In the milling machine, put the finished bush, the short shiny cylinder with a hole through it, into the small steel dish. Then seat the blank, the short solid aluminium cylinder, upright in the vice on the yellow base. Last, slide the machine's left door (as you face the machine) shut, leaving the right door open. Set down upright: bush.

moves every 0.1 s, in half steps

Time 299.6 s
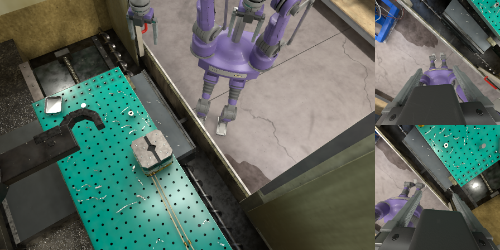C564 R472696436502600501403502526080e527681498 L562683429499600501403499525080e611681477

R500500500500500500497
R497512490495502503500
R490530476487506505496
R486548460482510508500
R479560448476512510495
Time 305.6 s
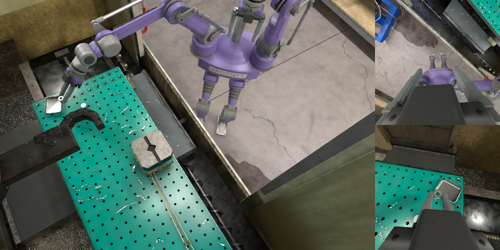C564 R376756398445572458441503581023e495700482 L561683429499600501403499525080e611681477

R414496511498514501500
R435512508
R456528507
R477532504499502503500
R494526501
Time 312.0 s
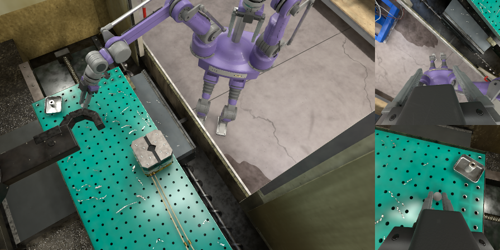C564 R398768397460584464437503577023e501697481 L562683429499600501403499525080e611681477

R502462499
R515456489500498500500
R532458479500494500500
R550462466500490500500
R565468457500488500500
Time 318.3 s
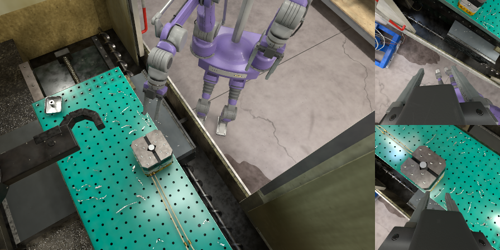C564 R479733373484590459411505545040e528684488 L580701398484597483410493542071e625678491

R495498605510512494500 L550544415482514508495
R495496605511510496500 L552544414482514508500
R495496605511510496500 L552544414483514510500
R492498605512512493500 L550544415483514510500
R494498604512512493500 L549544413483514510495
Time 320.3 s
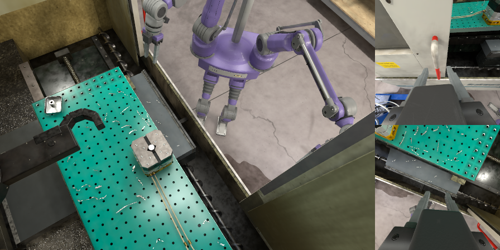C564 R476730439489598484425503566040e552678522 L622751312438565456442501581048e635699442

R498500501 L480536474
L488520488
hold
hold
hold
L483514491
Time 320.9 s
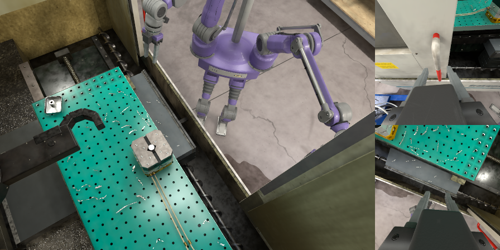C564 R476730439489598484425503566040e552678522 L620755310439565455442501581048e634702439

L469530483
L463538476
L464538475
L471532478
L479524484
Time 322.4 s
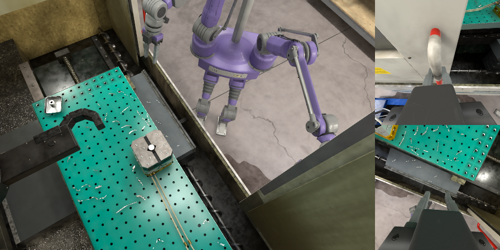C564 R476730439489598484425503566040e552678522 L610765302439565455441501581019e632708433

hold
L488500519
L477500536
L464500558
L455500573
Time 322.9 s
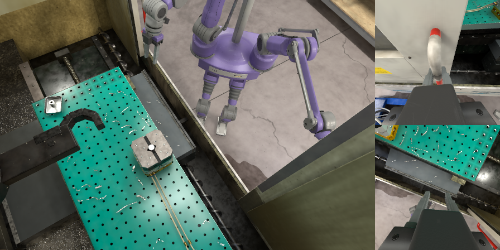C564 R476730438489598484425502566040e552678522 L607765307439564454441501580019e630703438

L448500586
L443500592
L439500598
L438500604
L435498606
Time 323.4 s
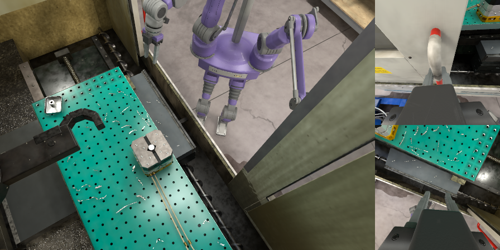C564 R476730439489598484425502566040e552678522 L594765328439564453440501580019e625689455

L436498605
L438498604
L438498604
L437500602
L435500603
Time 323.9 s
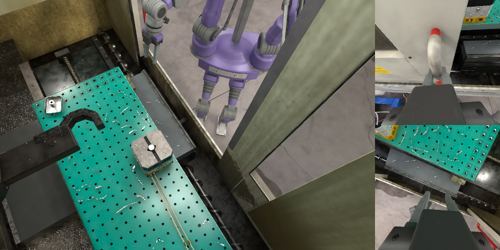C564 R476730439489598484425502566040e552678522 L579765352439564453440501580019e622681475

L435500603
L433502604
L433502604502504499500
L432502602
L432502602
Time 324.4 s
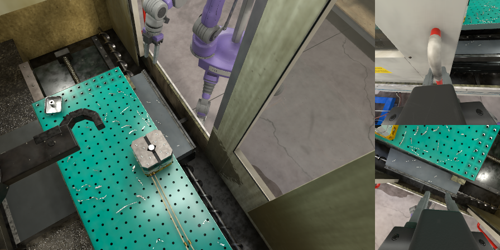C564 R476730439489598484425502566040e552678522 L565765376439564453440501580019e625678494

L432502602
L432502602
L432502602
L435502599
L441502593
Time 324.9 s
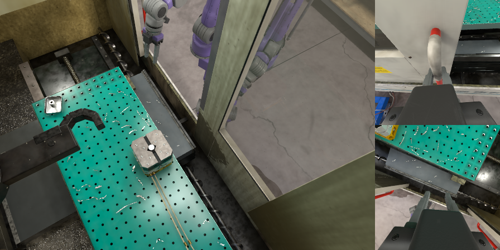C564 R476730439489598484425502566040e552678522 L550765400439565453440501580019e635678507

L448502581
L455502570
L462502557
L468502549
L476502537
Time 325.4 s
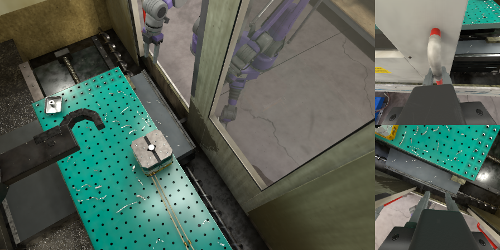C564 R476730439489598484425502566040e552678522 L540765415439565454440501580019e644680508

L479502528
L482502525
L484502524
L482502525
L483502526
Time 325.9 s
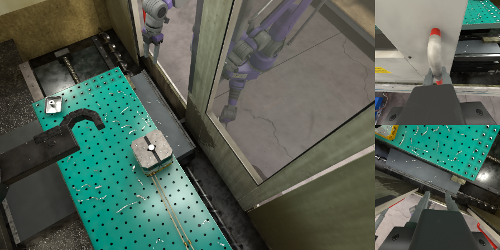C564 R476730439489598484425502566040e552678522 L538765420439565454440501580019e646680507

L481502527
L482502525
L486502520
hold
hold
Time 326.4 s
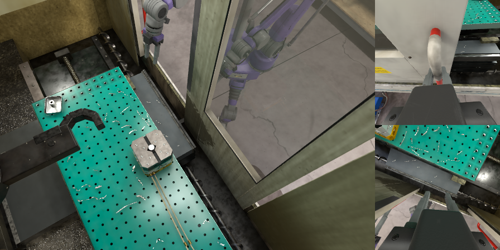C564 R476730438489598484425502566040e552678522 L536765422439565454440501580019e647680506

L496500505500500500500
hold
hold
hold
L500500500
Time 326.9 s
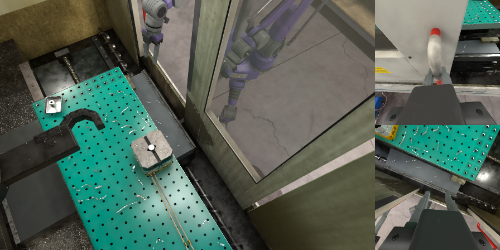C564 R476730439489598484425503566040e552678522 L536765422439565454440501580019e647680507

hold
hold
hold
L500500500500500500529
hold
hold
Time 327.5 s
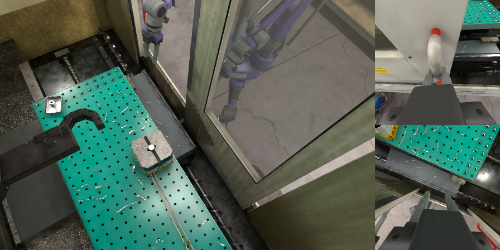C564 R476730439489598484425503566040e552678522 L536765422439565454440501580019e647680507

hold
hold
hold
hold
hold
hold
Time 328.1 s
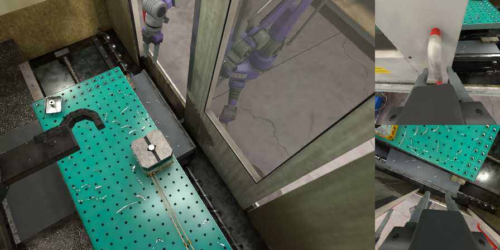C564 R476730439489598484425503566040e552678522 L536765422439565454440501580048e647680507

L503494510500502500500
L509482523
L523468528500502500500
L539458526
L544454523
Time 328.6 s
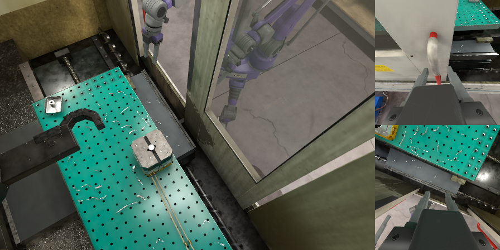C564 R476730439489598484425503566040e552678522 L541759427439565455442501581048e656684514

L540454521
L530460519
L522468517500500500500
L513478511
L506490503
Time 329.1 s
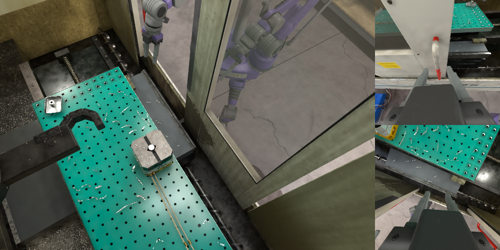C564 R476730439489598484425503566040e552678522 L549749431439565455442501581048e666692523

hold
hold
hold
hold
hold
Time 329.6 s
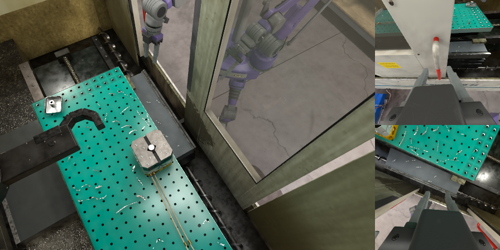C564 R476730439489598484425503566040e552678522 L549749431439565455442501581048e667692524

hold
hold
hold
hold
hold
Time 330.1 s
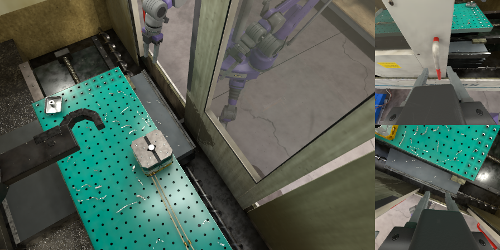C564 R476730439489598484425503566040e552678522 L549749431439565455442501581048e667692524

done
